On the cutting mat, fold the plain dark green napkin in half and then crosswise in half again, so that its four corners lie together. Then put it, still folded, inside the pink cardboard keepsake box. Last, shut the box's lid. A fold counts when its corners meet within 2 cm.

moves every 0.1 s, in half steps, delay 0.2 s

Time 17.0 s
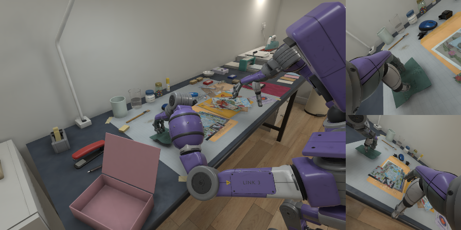C530 R577586426500600500430500571096t515488623i521606624m504606625r487607622e647556460 L489620419500600499571499429040t515481625i521426625m504426625r488425622e521609339

L497502503501494502500t500515500i500485500m500485500r500486500
L497502503500494500500i500491500
L495502504500494500500
L495502504500494500500
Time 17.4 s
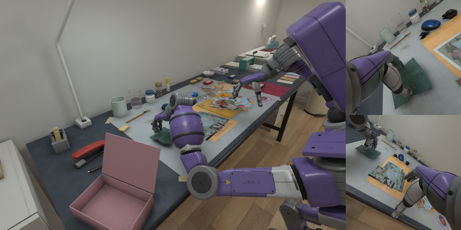C530 R577586426500600500430500571096t515488623i521606624m504606625r487607622e647556460 L489621420500600500574500432074t515497625i521408626m504409625r488408622e521609340

L497502503500494500500
L498504501
L500510500
L500514500
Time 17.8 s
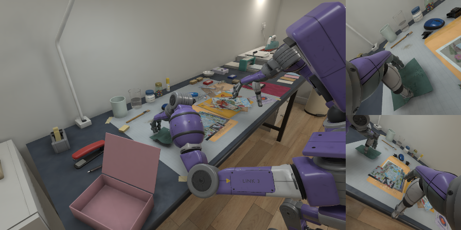C530 R577586426500600500430500571096t515488623i521606624m504606625r487607622e647556460 L488621421500600500577500436079t515500625i521407626m504406625r488406622e521609341

L500516500
L500514500
L500512500
L500510500
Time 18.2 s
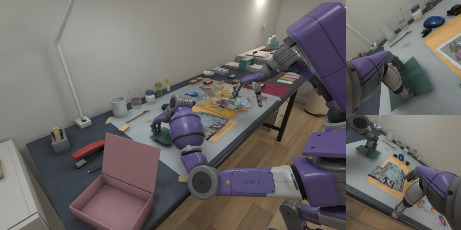C530 R577586426500600500430500571096t515488623i521606624m504606625r487607622e647556460 L488623421500600500577500436079t515500625i521407626m504406625r488406622e522611340

L500508500
hold
hold
Lt502490500i500510500m500511500r500510500
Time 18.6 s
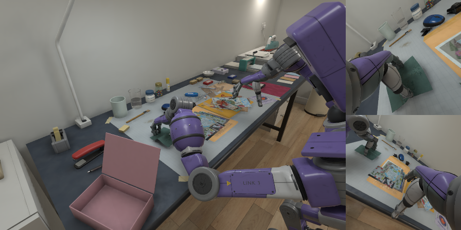C530 R577586426500600500430500571096t515488623i521606624m504606625r487607622e647556460 L488625421500600500577500436079t515500625i521407626m504406625r488406622e522612340

hold
hold
hold
hold
hold
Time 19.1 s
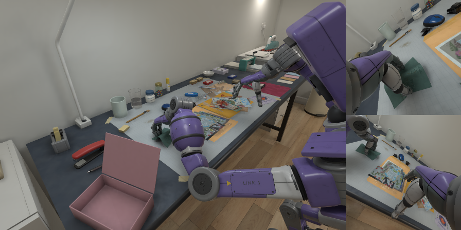C530 R577586426500600500430500571096t515488623i521606624m504606625r487607622e647556460 L488625421500600500577500436060t516491625i521416626m504417625r488416622e522612340

Li500501500
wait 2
Lt502487500i500513500m500512500r500512500
hold
L500506500500500500500t501489500
hold
L500506500
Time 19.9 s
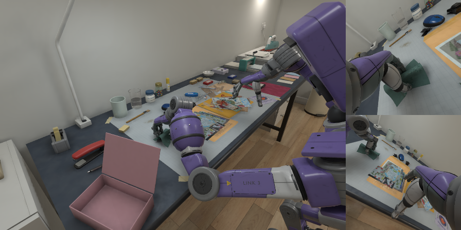C530 R577586426500600500430500571096t515488623i521606624m504606625r487607622e647556460 L488625421500600500577500436043t518483625i521425626m504426625r488425622e522611340

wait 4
Lt501487500i500508501m500509501r500510500
hold
Li500510500m500510500r500510500
Li500507499
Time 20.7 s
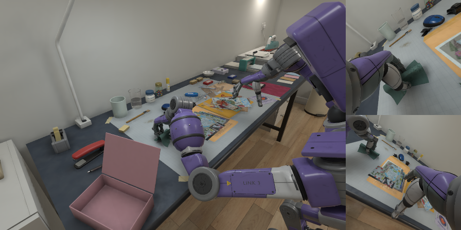C530 R577586426500600500430500571096t515488623i521606624m504606625r487607622e647556460 L488625421500600500577500436027t518474625i521431626m504433626r488433622e522612340

hold
hold
hold
hold
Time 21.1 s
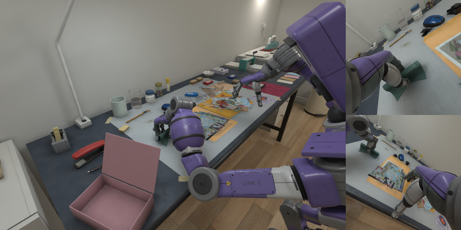C530 R577586426500600500430500571096t515488623i521606624m504606625r487607622e647556460 L488625421500600501577501436013t519467625i521439626m504440625r488440622e522612340

hold
L500498500
L500490500
L500484500500498500500
L500482500
L501482502
L501486502
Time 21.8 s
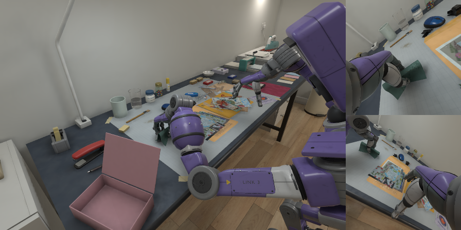C530 R577586426500600500430500571096t515488623i521606624m504606625r487607622e647556460 L488623421500600500577500436012t519467625i521440626m504440625r488440622e522611340

L500492500
hold
hold
hold
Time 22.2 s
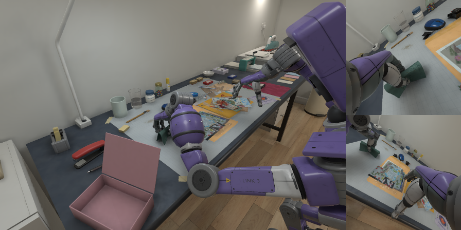C530 R577586426500600500430500571096t515488623i521606624m504606625r487607622e647556460 L488620421500600500577500436012t519467625i521440626m504440625r488440622e522609341

L500494500
L500490500
L500488500
L500488500
hold
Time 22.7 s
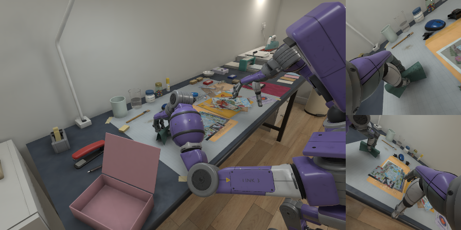C530 R577586426500600500430500571096t515488623i521606624m504606625r487607622e647556460 L488620421500600500577500436012t519467625i521440626m504440625r488440622e521609342

hold
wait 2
Lt496498500i500503500m500502500r500502500
L500500500500498500500t496498499i500502499m500501499r500506500
Lt497494498i500504499m500502499r500507500
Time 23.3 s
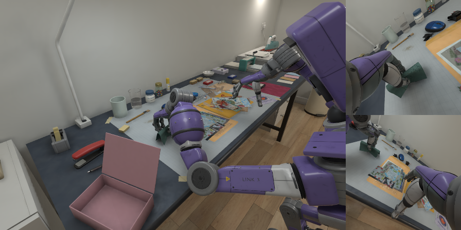C530 R577586426500600500430500571096t515488623i521606624m504606625r487607622e647556460 L488618421500600500577500436012t519467625i521440626m504440625r488440622e521608342

Lt500489497i500506498m500503499
Lt501489497i500506498m500503499
hold
Lm500502500r500501500
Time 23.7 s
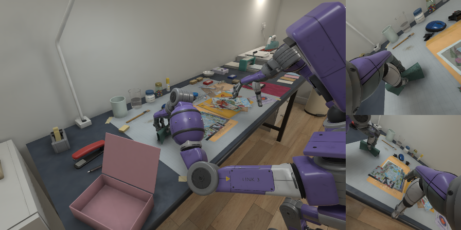C530 R577586426500600500430500571096t515488623i521606624m504606625r487607622e647556460 L488618421500600500578500437003t515461623i521444625m504443624r488446622e521608342

hold
Li499505499
Lr500501500
Lm500502499
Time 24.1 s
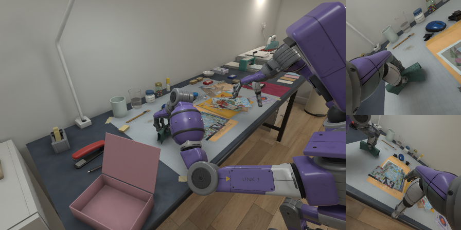C530 R577586426500600500430500571096t515488623i521606624m504606625r487607622e647556460 L488618421500600500578500437000t516459623i521445625m504445625r488448622e521608342

Lt501493498i500506498r500501500
Lt501494498i500505498
Lr500501500
Lt500495499i500504499
L502498499t500496499m501501500
L503478497499500498500
L506454495496502495500t500497499i500504499r500501500
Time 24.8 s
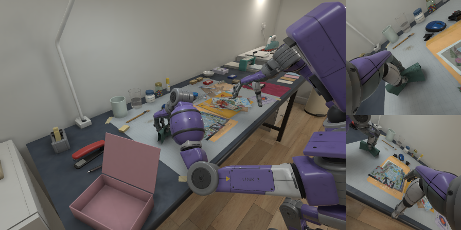C530 R577586426500600500430500571096t515488623i521606624m504606625r487607622e647556460 L488618421500600500578500437000t515460623i521445625m504445624r488449622e521608342

L519456482490502488500t500498499i500503499m500501500
L533474464483504480500t500499500i500502499
L543492455481504477500t500499500e490476488
L546496453478504474500t499500500i500501500e483466477
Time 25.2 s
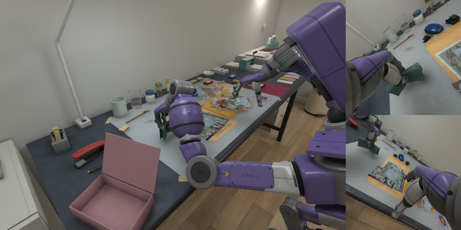C530 R577586426500600500430500571096t515488623i521606624m504606625r487607622e647556460 L490611419504600497577495436000t516460624i521445625m504445625r488450622e520603344

L545498451478504474500e484464475
L545498451477506473500e486468478
L546498453476506475500e485460473
L546500453475504474500e484452466
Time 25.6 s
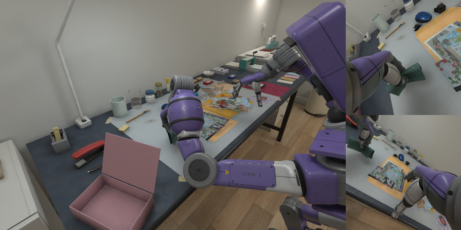C530 R577586426500600500430500571096t515488623i521606624m504606625r487607622e647556460 L501610407523595480571470437001t515461624i521445625m504446625r488450622e518598340

L545498451475504474500e486448465
L544500452478504474500t500500501e489452465
L545500454478504474500m500499500e493456470
L545500454476504475500e495456473
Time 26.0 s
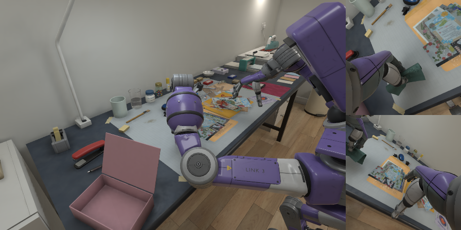C530 R577586426500600500430500571096t515488623i521606624m504606625r487607622e647556460 L512609397538585463561447441001t515461624i521446625m504446625r488450622e515589334

L537504463475502474500t500499500i500501500m500501501r500502500e498462486
L528508471474500472500t500498499m500501500e500464500
L519510482471500472500i500502500m500502500e504466515
L512512487471500472500e507468520
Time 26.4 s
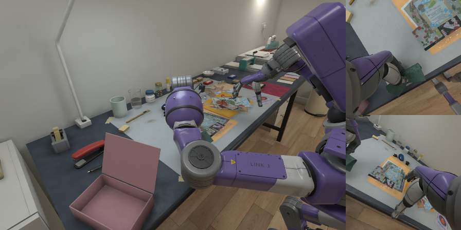C530 R577586426500600500430500571096t515488623i521606624m504606625r487607622e647556460 L521609387551569449549428451001t515462625i521446626m504445625r488451622e514580329

L511514491471500472500e509466526
L511516491474500472500e509470532
L509514492474500472500e511472538
L508518491472500474500e515472542
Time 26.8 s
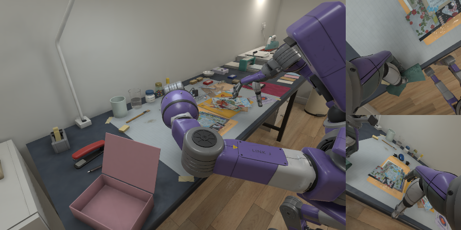C530 R577586426500600500430500571096t515488623i521606624m504606625r487607622e647556460 L524611384563545437532411468000t515462625i521447626m504447625r488452622e515573333

L500528497476500478500e516484550
L491538508483500483500e518500553
L477538522494500492500e518514558
L464526538503502503500e525514563
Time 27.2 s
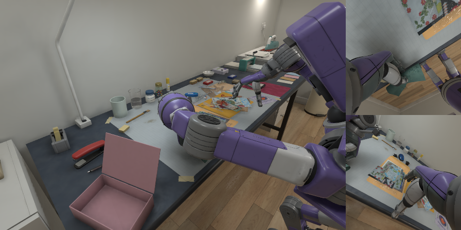C530 R577586426500600500430500571096t515488623i521606624m504606625r487607622e647556460 L525615383569521431515402485000t515462625i521447626m504447625r488452622e518568342

L457518545510502512500e526510559
L455510546516500518500
L454508545521500522500
L458508543524500525500
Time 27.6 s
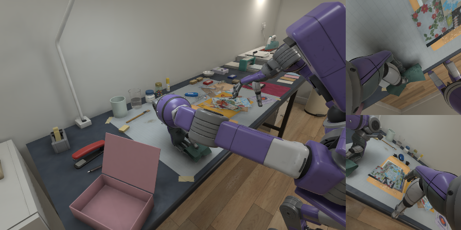C530 R577586426500600500430500571096t515488623i521606624m504606625r487607622e647556460 L517620391568525431518403482000t515462625i521447626m504447625r488452622e523571355

L464508538522500523500
L472508529517500517500
L481506518512500511500
hold
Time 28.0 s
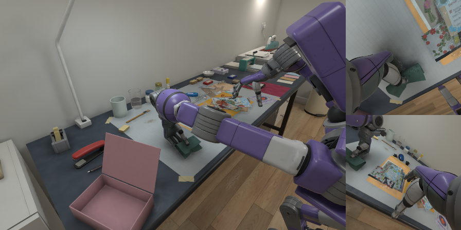C530 R577586426500600500430500571096t515488623i521606624m504606625r487607622e647556460 L510622399563544436531410469000t515462625i521447626m504447625r488452622e525571360

hold
hold
L499496498m500499500
L499490498t500502500i500497500m500495501r499494500
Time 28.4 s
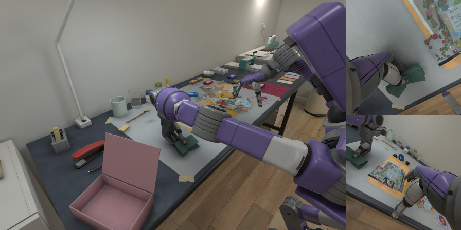C530 R577586426500600500430500571096t515488623i521606624m504606625r487607622e647556460 L507623401561550439535414464000t515462625i521447626m504448625r488452622e526571360

L502488499t500507500i500491500m500491500r500490500
L503490500t500509500i500489500m500489500r500487500
Lr501492499
L500498500r500492500
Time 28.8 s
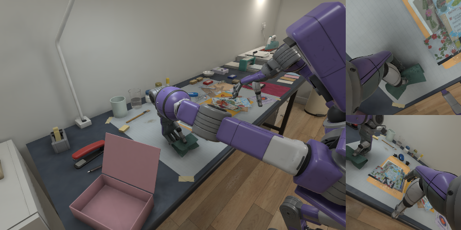C530 R577586426500600500430500571096t515488623i521606624m504606625r487607622e647556460 L507621401561550438535413465009t515466625i521442626m504441625r487445622e526570360

hold
hold
hold
hold
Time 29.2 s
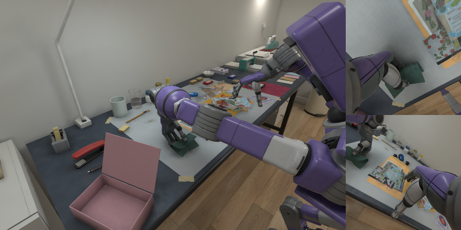C530 R577586426500600500430500571096t515488623i521606624m504606625r487607622e647556460 L507620401561550438535413465021t515471624i521435626m504435625r487436622e526570360

L494490505504500505500t500504500i500496500m500496500r500495500
L488480510508500506500t500510500i500490500m500490500r500490500
L486472514511500509500t500510500r500490500
L487474516511500509500
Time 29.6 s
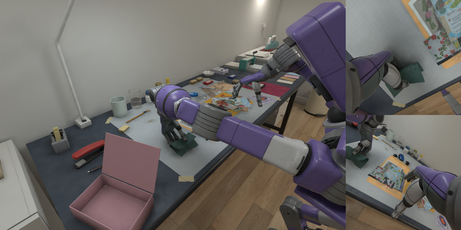C530 R577586426500600500430500571096t515488623i521606624m504606625r487607622e647556460 L506619402560552439537415463025t515473625i521433626m504433625r487433622e526569360

L486474514509500511500
L486474514509500511500
L485472516512500511500
L486474514512500511500
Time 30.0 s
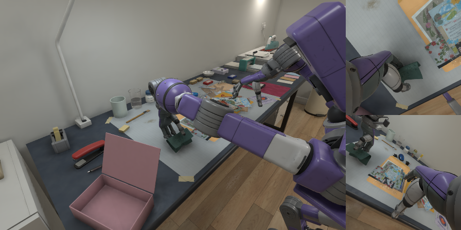C530 R577586426500600500430500571096t515488623i521606624m504606625r487607622e647556460 L504615404557559443542419458041t515481624i521425626m504425625r487425622e527566360

L485476513511500509500
L486476512509500508500
L492486509505500506500
hold
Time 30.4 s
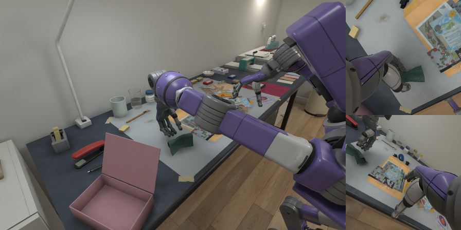C530 R577586426500600500430500571096t515488623i521606624m504606625r487607622e647556460 L500609408551569449548427451041t515481624i521425626m504425625r487424622e527562359

L500500500
hold
hold
hold
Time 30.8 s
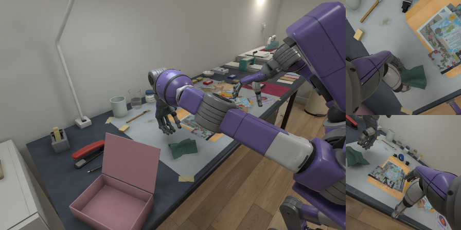C530 R577586426500600500430500571096t515488623i521606624m504606625r487607622e647556460 L499608409550570450550429450041t515481624i521425626m504425625r487424622e527561359

hold
L503502495511506509500t500498500i500502500m500502500r500502500e482468455
L508504488520514517500
L511504482525518520500e463472401
L512506487525518520500e468494409
L512506487527518519500e470508412
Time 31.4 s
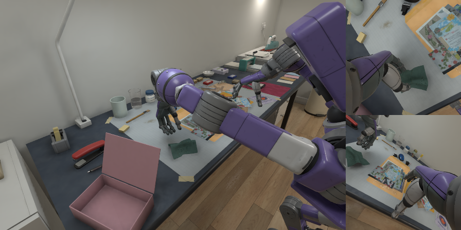C530 R577586426500600500430500571096t515488623i521606624m504606625r487607622e647556460 L500608408543577452551436443039t515480624i521427626m504427625r487426622e524556350

L511504485526518518500e477514417
L510504484528518518500e478524419
L511506485527518516500e482530423
L511508482529518515500e485536424
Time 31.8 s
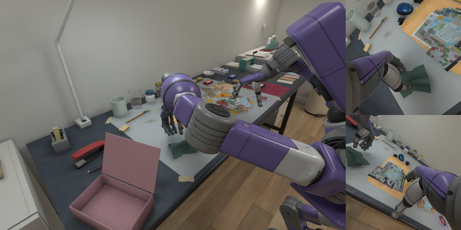C530 R577586426500600500430500571096t515488623i521606624m504606625r487607622e647556460 L501610406527588461551453428038t515480624i521427626m504427625r487426622e518557332

L510508484529516515500e490534427
L510512484529516512500e496530430
L510514484528518511500
L510526484525516511500
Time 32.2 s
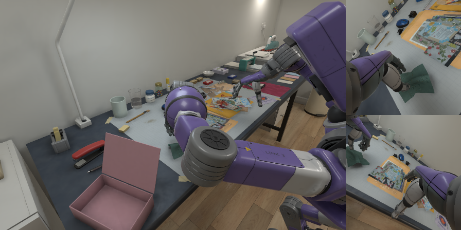C530 R577586426500600500430500571096t515488623i521606624m504606625r487607622e647556460 L503612403509598481544478413038t515480624i521427626m504427625r487426622e515563316

L510534487522512507500
L506538492513508502500
L505536496
L503522500500500500500
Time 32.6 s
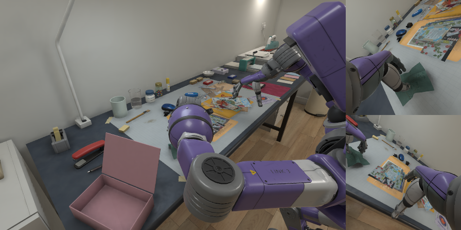C530 R577586426500600500430500571096t515488623i521606624m504606625r487607622e647556460 L505616400500600498535498406038t515480624i521427626m504427625r487426622e516570303

hold
hold
L499502498t500497500i500504500m500503500r500503500
Lt500495500i500507500m500505500r500506500
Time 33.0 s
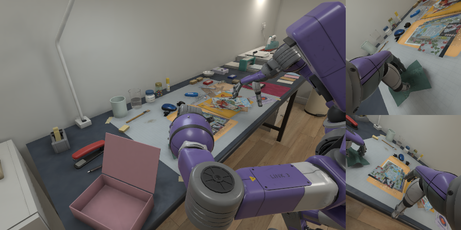C530 R577586426500600500430500571096t515488623i521606624m504606625r487607622e647556460 L505621400500600500534500406038t515480624i521427626m504427625r487426622e516572302

L500502497t500495500m500505500
L502502499t500495500i500505500m500505500r500506500
Lt500495500m500504500
Lt500498499i500503499m500501499
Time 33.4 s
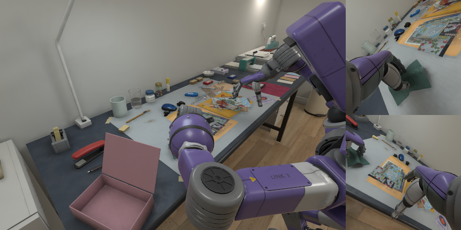C530 R577586426500600500430500571096t515488623i521606624m504606625r487607622e647556460 L505621400500600500534500406027t515475625i521434626m504432625r487432622e516572302

Lt500493498i500505498m500502499
Lt500499500i500502500m500501500r500503500
Lt500496499i500503499m500502500r500506500
Lt501493499i499504500m500502500
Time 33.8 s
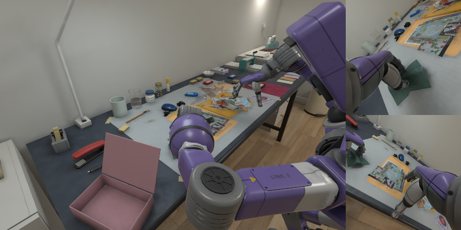C530 R577586426500600500430500571096t515488623i521606624m504606625r487607622e647556460 L505622400500600500534500406018t515469623i521438625m504435624r487435622e516572302

Lt499498501i500502500m499503500r500503500
Lt499498501i500502500r500503500
Lt499498501i500502500m500503500r500503500
Lt500496500
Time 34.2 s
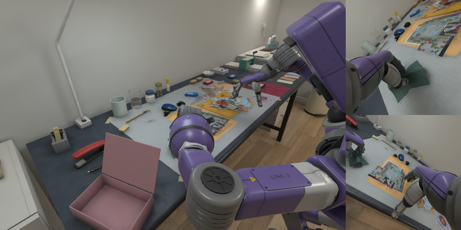C530 R577586426500600500430500571096t515488623i521606624m504606625r487607622e647556460 L505622400500600500534500406012t515466624i521441625m504438625r487440622e516572302

Li500502500m500503500
Li500502500
Li500502500m500503500
Li500502500
Lm500503500
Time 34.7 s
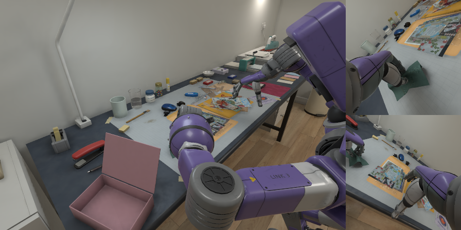C530 R577586426500600500430500571096t515488623i521606624m504606625r487607622e647556460 L505622400500600500534500406006t515463624i521443625m504441625r487443622e516572302

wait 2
Li500499500
hold
Lm500499500
L500498500
L500492500
L500480500500498500500
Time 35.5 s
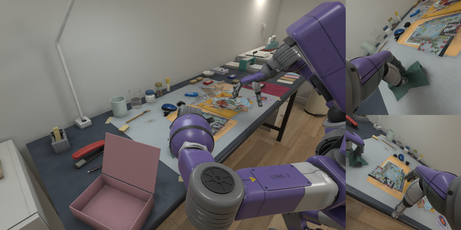C530 R577586426500600500430500571096t515488623i521606624m504606625r487607622e647556460 L505622400500600500534500406003t515462624i521444625m504445625r487443622e516572302

L500470500500494500500i500499500r500501500
L500460500500492500500t501496499i500501500m500501500r500505500
L500462500500492500500t501491497i500504499m501502499
L500478500t501491497
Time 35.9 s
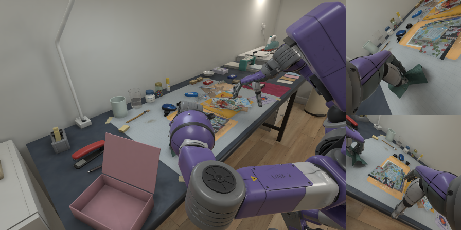C530 R577586426500600500430500571096t515488623i521606624m504606625r487607622e647556460 L505617400500600500536500407004t515462624i521444625m504444625r487444622e516571302

hold
Lt501494498
hold
Lt501495499
L502500499495498497500e501490507
L506498498484494493500i499503499
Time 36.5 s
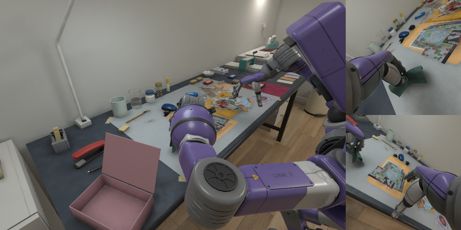C530 R577586426500600500430500571096t515488623i521606624m504606625r487607622e647556460 L505613400500600500539500408000t515460623i521444625m505444624r487448622e516569302

L507494496472490489500t500496499r500501500
L510492497467488486500t500497499i500502499m500501500e494488552
L512494495469486485500t500498499
L510496494470486483500t500499500i500501500
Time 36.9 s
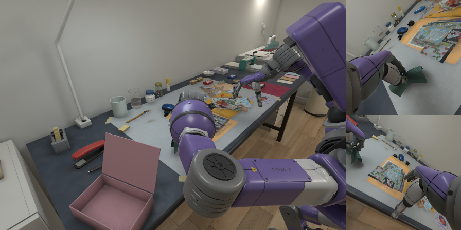C530 R577586426500600500430500571096t515488623i521606624m504606625r487607622e647556460 L507612399505599490542488410000t515459624i521444625m505444624r487448622e516566307

L510492494470488483500
L510494494470488483500t500499500
L509496495469488482500
L509496495470488481500r500501500
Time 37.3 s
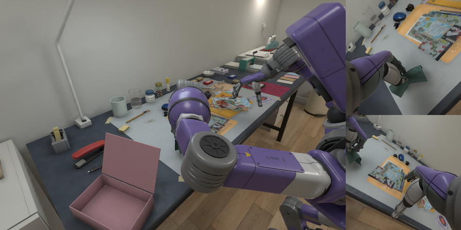C530 R577586426500600500430500571096t515488623i521606624m504606625r487607622e647556460 L509611397519593469548464420001t515460624i521444625m505445625r487449622e515564317

L510496494470488481500
L510498494473488481500t500499500
R492504496500494500500 L510502494472490479500e509494542
R473510486497482497500 L509504492472490479500t500500499e511492543
